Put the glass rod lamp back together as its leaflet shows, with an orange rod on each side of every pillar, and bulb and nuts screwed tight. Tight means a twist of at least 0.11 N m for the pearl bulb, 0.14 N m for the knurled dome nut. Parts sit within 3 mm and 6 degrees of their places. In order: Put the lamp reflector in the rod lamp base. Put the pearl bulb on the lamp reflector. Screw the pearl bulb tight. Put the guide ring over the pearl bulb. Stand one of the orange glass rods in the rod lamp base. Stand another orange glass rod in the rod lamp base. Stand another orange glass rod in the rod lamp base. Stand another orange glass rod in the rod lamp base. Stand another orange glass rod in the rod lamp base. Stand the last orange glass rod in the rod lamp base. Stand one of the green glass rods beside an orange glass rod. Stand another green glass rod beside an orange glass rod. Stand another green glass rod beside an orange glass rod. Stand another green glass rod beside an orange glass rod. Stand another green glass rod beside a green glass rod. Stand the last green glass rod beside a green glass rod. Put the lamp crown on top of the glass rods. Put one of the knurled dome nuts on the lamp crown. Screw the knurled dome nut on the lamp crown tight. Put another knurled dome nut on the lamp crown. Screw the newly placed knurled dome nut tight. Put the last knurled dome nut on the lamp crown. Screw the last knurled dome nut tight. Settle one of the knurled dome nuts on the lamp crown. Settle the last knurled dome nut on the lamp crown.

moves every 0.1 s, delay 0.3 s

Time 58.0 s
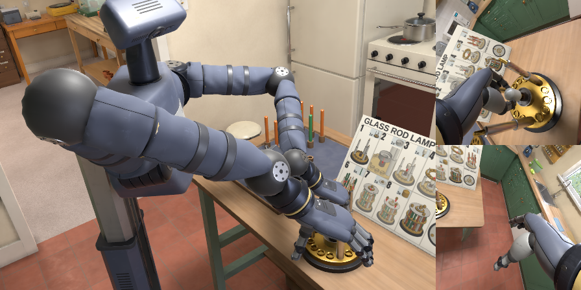C530 R534640384500600500600500496096t515488623i521606624m504606625r487607622l472604602e445549364 L561696471504599514403500526014t514473624i515432625m507455562r490458556l478459551e535618547

L498500499500516500500
L498500500500516501500e498498512
L498500500500516501500
L498501500499516500500
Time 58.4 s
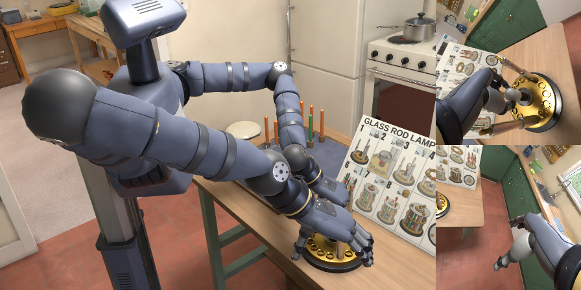C530 R534640384500600500600500496096t515488623i521606624m504606625r487607622l472604602e445549364 L561697471508599513412501548014t515473624i515432625m507455562r490457556l478459551e535616551

L498500500499516500500
L498500500500515501500
L498500500500515501500
L498500500500515500500
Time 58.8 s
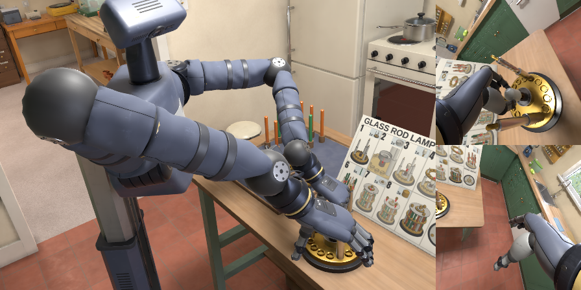C530 R534640384500600500600500496096t515488623i521606624m504606625r487607622l472604602e446549364 L561697471511599511426501568014t515473624i515432625m507455562r490457556l478459551e534614556

L498500500500513500500
L498501500500511501500
L498501500500509501500
L498500500500506501500
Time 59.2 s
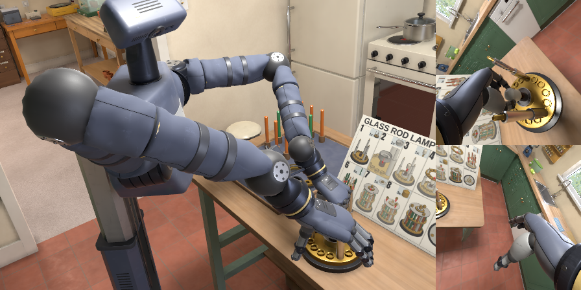C530 R534640384500600500600500496096t515488623i521606624m504606625r487607622l472604602e446549364 L561697471513599508442501581014t515473624i515432625m507455562r490457556l478459551e534611558

L498501500500504501500
hold
Lt503489498
hold
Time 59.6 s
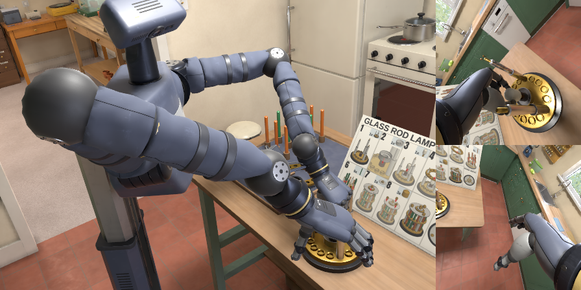C530 R534640384500600500600500496096t515488623i521606624m504606625r487607622l472604602e446549364 L561697471513599506454501589014t514473624i515432625m507455562r490457556l478459551e534607558

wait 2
Lt502492498i501510498
Lt501497499i500503499
Lt500501500i500499500
Lt500502500i500498500
Lt501503500i501497500
Lt501504500i501496500
Lt500507500i500493500m500501505r500502503l500500503
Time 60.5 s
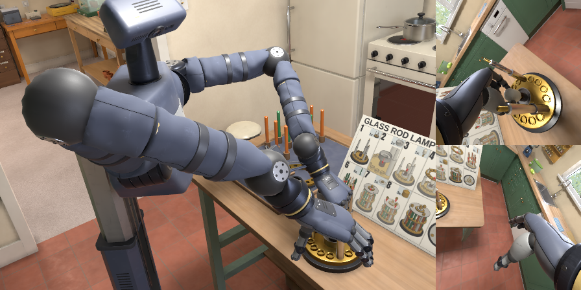C530 R534640384500600500600500496096t515488623i521606624m504606625r487607622l472604602e446549364 L560697471513599506455501589017t514475624i515430625m507455562r490457556l478459551e534607558

Lt500506500i500496500m500501506r500501503l500501503
Lt500504500m500500506r500502507l501502506
Lm500500506r500500504l500501504
Lm500500506r500501503l500500503
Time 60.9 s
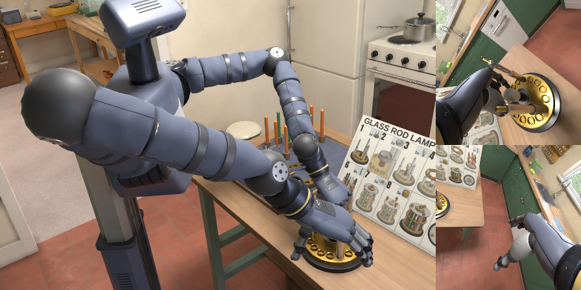C530 R534640384500600500600500496096t515488623i521606624m504606625r487607622l472604602e446549364 L560697471513599506455500589026t514481624i515424625m507456566r490458558l478459553e534607558

Lr500500502l500500502
Lr500500502
Lr500500502
Lr500500502l501500501
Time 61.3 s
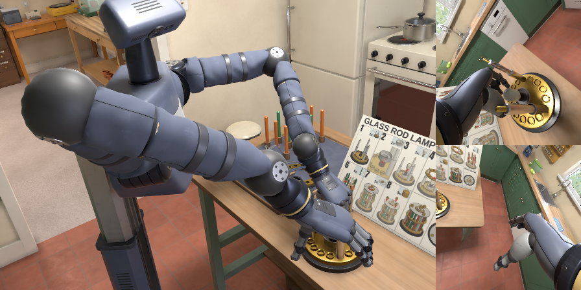C530 R534640384500600500600500496096t515488623i521606624m504606625r487607622l472604602e446549364 L560697471513599506455500589027t515482624i515424625m507456574r490459563l478460558e534607558

L500499500500499500500
L500499500500497500500r500501501
L500500500500494500500l500501501
L500500500500490500500
L500500500500487500500
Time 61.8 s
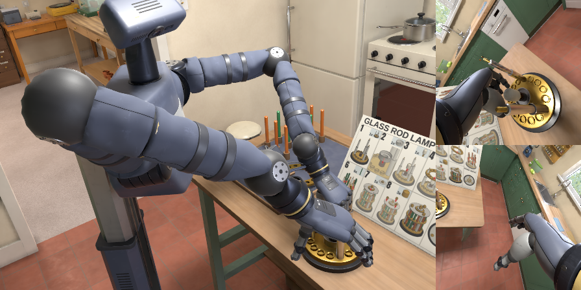C530 R534640384500600500600500496096t515488623i521606624m504606625r487607622l472604602e446549364 L560697471513599507453500588027t515482624i515424625m507456574r490459566l479460559e534608558

L500500500500485499500
L500500499500483499500
L500499499500481500500
L501499499500481500500
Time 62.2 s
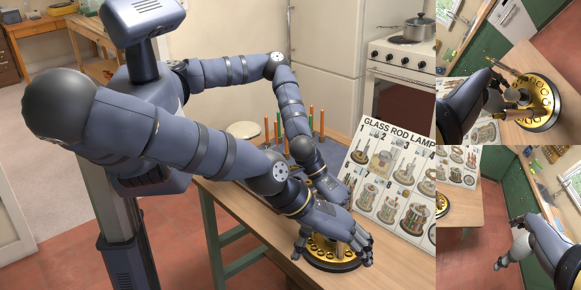C530 R534640384500600500600500496096t515488623i521606624m504606625r487607622l472604602e446549364 L560697471512599509437500578027t515482624i515424625m507456574r490460566l479461560e534612558

L500500500501481500500
L501500500501481500500
L500501500500482500500
L500500500500482500500
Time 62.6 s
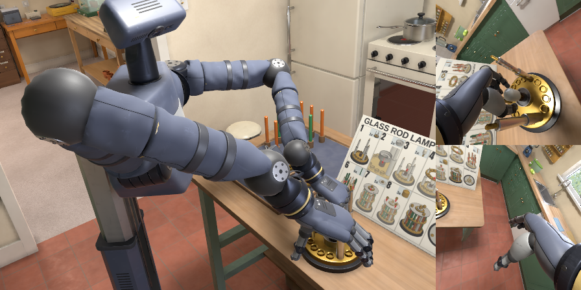C530 R534640384500600500600500496096t515488623i521606624m504606625r487607622l472604602e446549364 L561697471508599512418500557027t515482624i515424625m507456574r490460566l479461560e534617554

L501500500500481500500
L501500500500481500500
L500500499501481500500
L500500500501481500500
